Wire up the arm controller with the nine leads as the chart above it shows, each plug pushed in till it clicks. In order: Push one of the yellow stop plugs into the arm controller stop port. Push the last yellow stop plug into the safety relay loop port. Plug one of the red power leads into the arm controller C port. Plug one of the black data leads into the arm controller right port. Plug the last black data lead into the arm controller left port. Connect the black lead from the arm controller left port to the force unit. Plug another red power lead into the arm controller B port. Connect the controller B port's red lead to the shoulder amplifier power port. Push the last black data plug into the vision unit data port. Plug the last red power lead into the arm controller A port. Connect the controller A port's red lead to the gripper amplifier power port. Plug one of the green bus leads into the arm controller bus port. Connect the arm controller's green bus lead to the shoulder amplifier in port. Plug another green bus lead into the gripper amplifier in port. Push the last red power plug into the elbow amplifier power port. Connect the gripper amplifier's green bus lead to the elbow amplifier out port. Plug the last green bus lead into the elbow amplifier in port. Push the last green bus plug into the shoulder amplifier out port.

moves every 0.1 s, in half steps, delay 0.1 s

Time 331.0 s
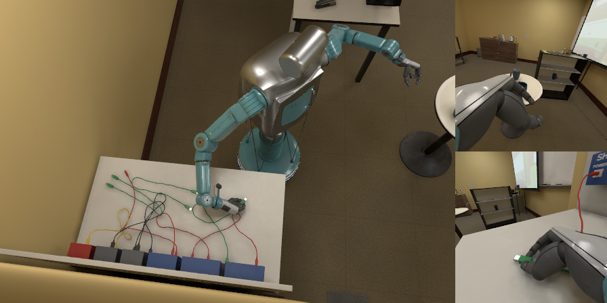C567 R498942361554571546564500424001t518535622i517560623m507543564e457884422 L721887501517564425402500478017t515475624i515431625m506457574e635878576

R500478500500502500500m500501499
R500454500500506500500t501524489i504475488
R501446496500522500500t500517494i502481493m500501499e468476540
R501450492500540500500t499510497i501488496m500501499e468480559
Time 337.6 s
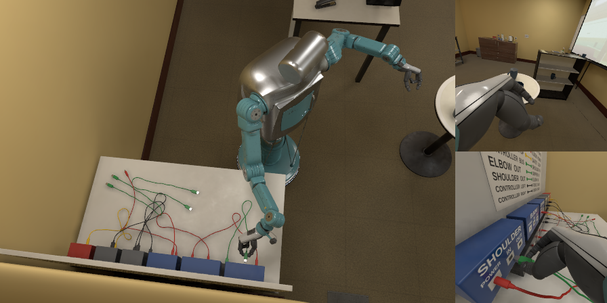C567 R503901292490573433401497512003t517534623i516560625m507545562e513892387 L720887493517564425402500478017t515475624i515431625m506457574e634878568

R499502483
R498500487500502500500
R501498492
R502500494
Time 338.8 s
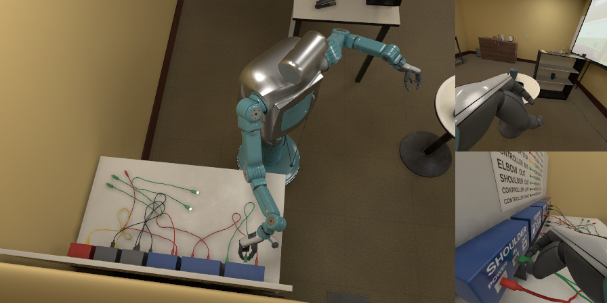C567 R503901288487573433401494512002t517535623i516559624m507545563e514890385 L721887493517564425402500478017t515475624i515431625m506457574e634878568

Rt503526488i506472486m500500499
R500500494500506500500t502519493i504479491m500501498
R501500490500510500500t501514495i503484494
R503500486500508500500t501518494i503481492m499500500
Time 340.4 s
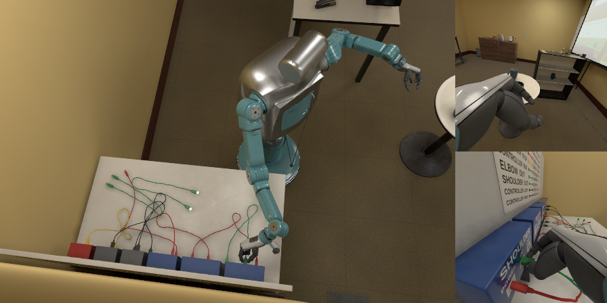C567 R503901285483573433402494519001t511537622i516561625m506545562e518884380 L720887493517564425402500478017t515475624i515431625m506457574e634878568

R501504504
hold
hold
Rt504528487i505469485
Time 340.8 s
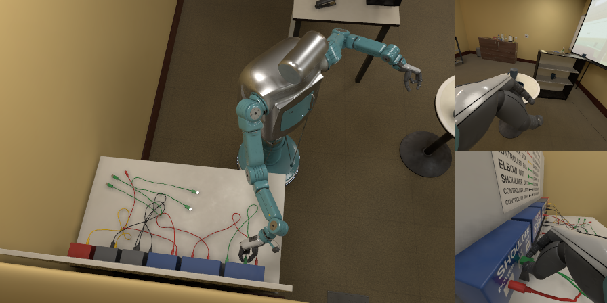C567 R503901285483572433402494518001t513537623i516561625m506545562e517886381 L720887493517564425402500478017t515475624i515431625m506457574e634878568

Rt502514495i502484494
R499502502t499500500i499500500
Rt500499500i500501500
Rt500499500i500502500
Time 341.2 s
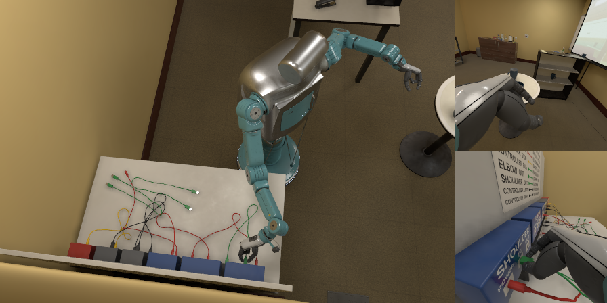C567 R503901286483573433402494518004t513535623i516563625m506545562e517886381 L721887493517564425402500478017t515475624i515431625m506457574e634878568

Rt500498500i501502500
Rt499497500i500503500
Rt501491500i500507500m500499505
Rt501491501i499505500m500499506
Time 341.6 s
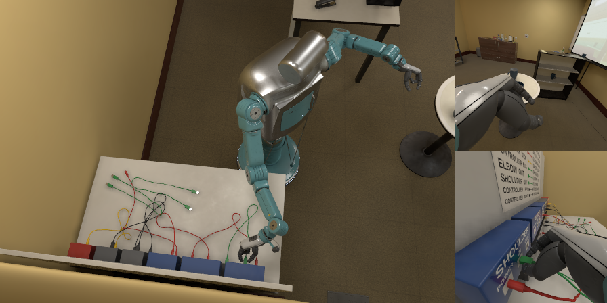C567 R502901286483573433402494518009t513531623i516566625m506545563e517886382 L721887493517564425402500478017t515475624i515431625m506457574e634878568

Ri499503500m500500506
Rt501497501m500500506
Rm500499505
hold
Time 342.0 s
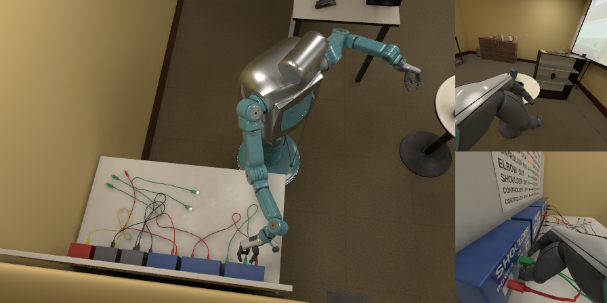C567 R502901286483573433402494518017t515524624i516569625m506544571e517886382 L721887493517564425402500478017t515475624i515431625m506457574e634878568

R501500498m500499503
Rm500500502
R502496513
R504488533
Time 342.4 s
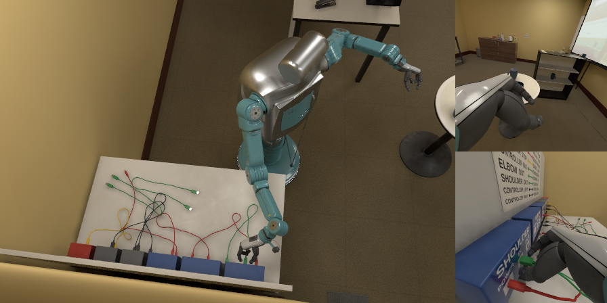C567 R503901287483573433402494518017t515524624i515569625m506543574e517887382 L721887493517564425402500478017t515475624i515431625m506457574e634878568

R507474555496498499500e483536532
R509460573492496499500e475544544
R511442575487492500500
R514426570483488501500
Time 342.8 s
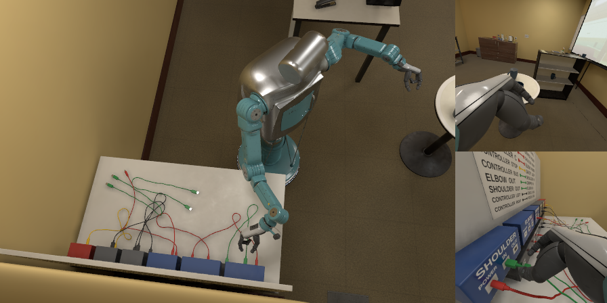C567 R505892300486569429401495515017t515524624i515569625m506543574e512895391 L720886493517564425402500478017t515475624i515431625m506457574e634878568

R516412554479486499500e505524529
R516404535477484499500e515510511
R516398516475484498500e509494492
R516396503475484498500e504482476
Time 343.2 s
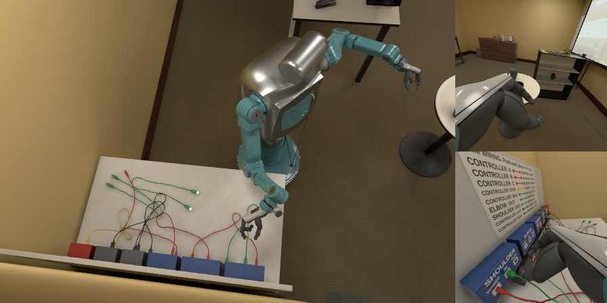C567 R508872308496556417400498504017t515524624i515569625m506543574e513898394 L721887493517564425402500478017t515475624i515431625m506457574e634878568

R515404494480486497500e506476470
R513418492484488497500e506474470
R511434493488492498500
R508452496490494499500
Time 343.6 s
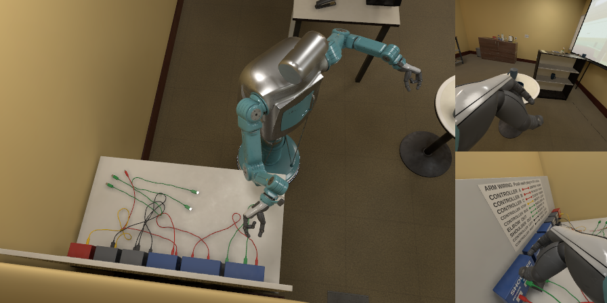C567 R511853307504545411400500495017t515524624i515569625m506543574e515892387 L721887493517564425402500478017t515475624i515431625m506457574e634878568

R505470497
hold
R501498498
hold
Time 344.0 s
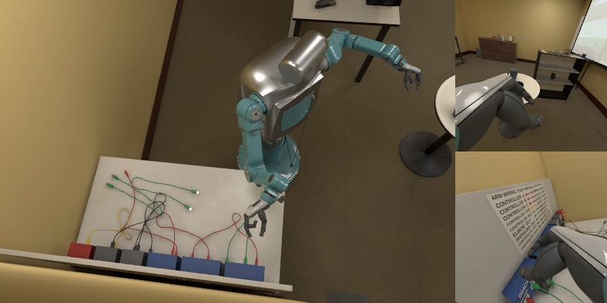C567 R512849306506543410400500494017t515524624i515569625m506543574e516891386 L721887493517564425402500478017t515475624i515431625m506457574e634878568

hold
B498496497
B493484490
B487470482
B481458475
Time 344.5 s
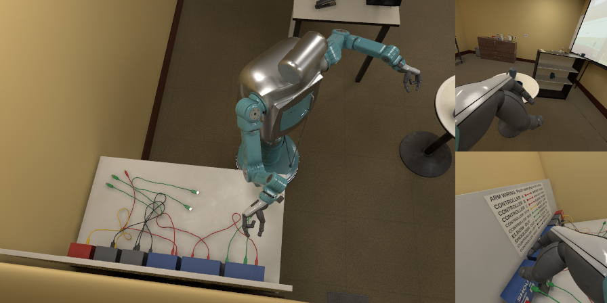C567 R505849306504543410400499496017t515524624i515569625m506543574e506891385 L717887489515564425402499480017t515475624i515431625m506457574e630878564

B479453471
B479453471
B482460475
B487471482
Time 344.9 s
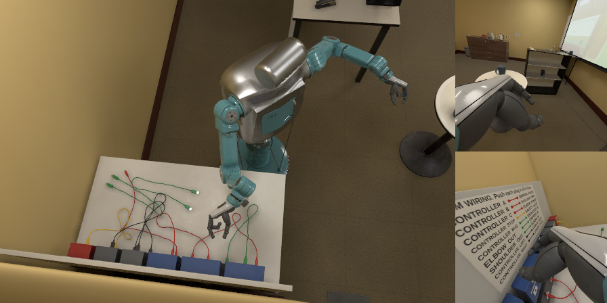C567 R467850306496543410400500504017t515524624i515569625m506543574e476891384 L694886469509564424401500488017t515475624i515431625m506457574e615878552

B494486491
B497492495
B496484490
B491469481
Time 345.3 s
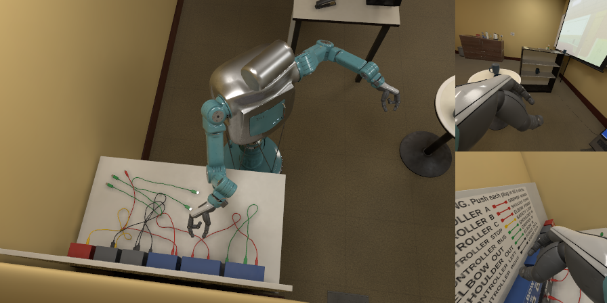C567 R455849307493543410400500507017t515525624i515569625m506543574e466891384 L687887463506564424400499491017t515475624i515431625m506457574e610878548

B487456474
B485450471
B485451472
B487458476
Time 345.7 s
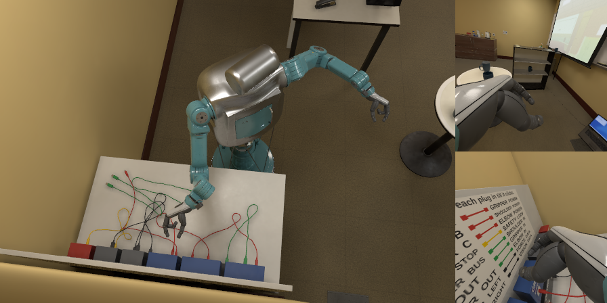C567 R420850307486543411401500515017t515525624i515569625m506543574e437891384 L664886444500564424400500499017t515475624i515431625m506457574e595878535

B491471483
B496487492
hold
hold
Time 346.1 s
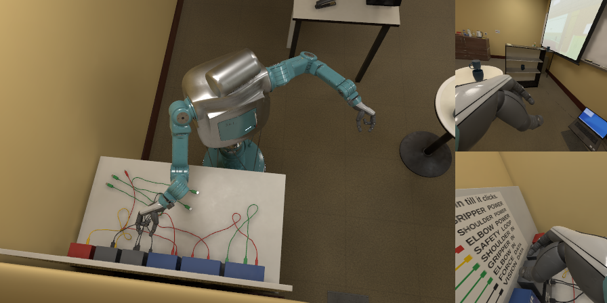C567 R401850309483543411402500519017t515525624i515569625m506543574e426891385 L651886436497564424400500504017t515475624i515431625m506457574e588878531

hold
hold
hold
hold
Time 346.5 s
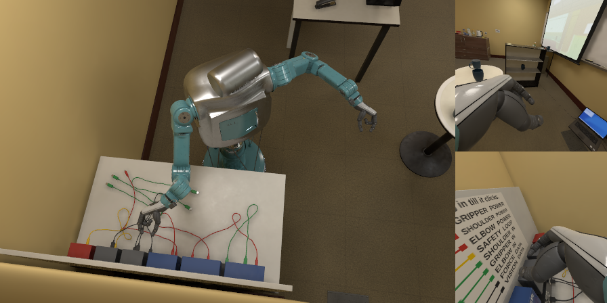C567 R403850309482543411402500519017t515525624i515569625m506543574e427891385 L652886436497564424400500504017t515475624i515431625m506457574e589878531

R489516515489506503500t500499500
R473534531479514506500
R454554548475524506500
R441568556474534508500e478554585
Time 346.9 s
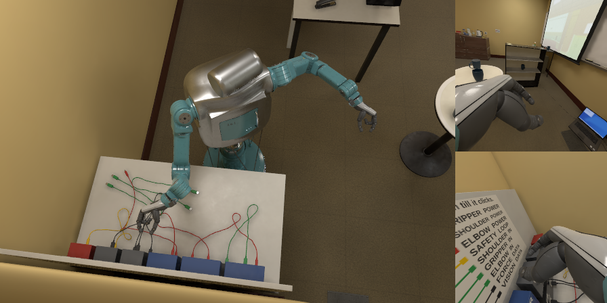C567 R399854314475534409404500526018t515524624i515569625m506543574e424898395 L652886436497564424400500504017t515475624i515431625m506457574e588878531

R434578560480538510500e478544585
R430580559485542508500e484532573
R428582556489544507500
R429582554492544506500
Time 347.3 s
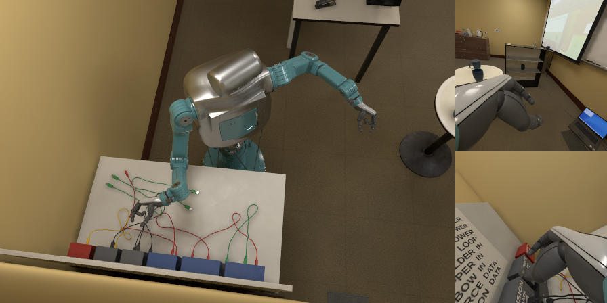C567 R385868325452520415413500549018t515524624i515569625m506543574e421905408 L652886436497564424400500504017t515475624i515431625m506457574e588878531

R430580557497546503500
R430578559501548498500
R432576559504548495500e499502504
R433574562504546493500e499500496
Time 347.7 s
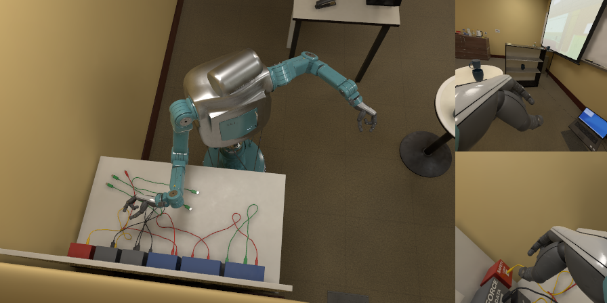C567 R367887340423516438437500578018t515524624i515569625m506543574e421908415 L652887436497564424400500504017t515475624i515431625m506457574e588878531

R432572566506546489500e516500489
R435572569508546484500e520496479
R439570570507546479500
R440568573506546477500e501490471
